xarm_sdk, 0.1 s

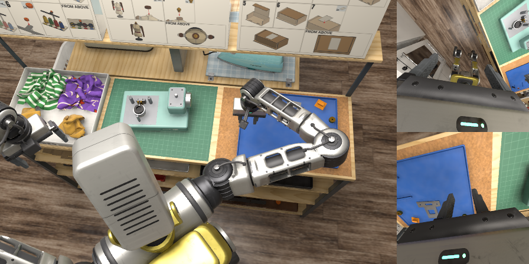R 212 -471 129, 1 1 -100, 68 73 1, 41. L 386 118 422, 0 0 -100, 0 -100 0, 110. Base. Camera -152 -64 1236, 36 -20 -91, -60 -80 -7
right.set_servo_cartesian([212.3, -471.0, 128.6, 179.5, 0.1, 137.0])
right.set_gripper_position(319)
left.set_servo_cartesian([386.0, 118.2, 422.0, 180.0, 0.0, 0.1])
left.set_gripper_position(850)
base.move(0.0, 0.0, 0.0)

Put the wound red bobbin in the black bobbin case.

right.set_servo_cartesian([165.0, -512.5, 118.1, 180.0, 0.2, 136.5])
right.set_gripper_position(342)
left.set_servo_cartesian([386.3, 118.3, 421.9, 180.0, -0.1, 0.1])
base.move(-0.2, 0.0, 0.0)
